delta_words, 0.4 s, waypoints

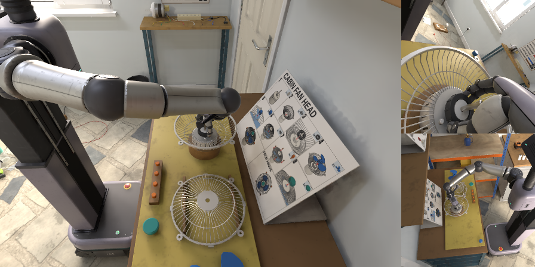R 21 519 560, 0 100 -1, -45 1 89, 43, tips 13 11 105, 20 67 105, 5 67 106, -8 36 47. Base. Camera 630, 1 69 72, 100 -1 0

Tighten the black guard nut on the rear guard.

R up 1 away 1 cw 56 close 14t500509499i499496500m500493498r500500500 B500500500
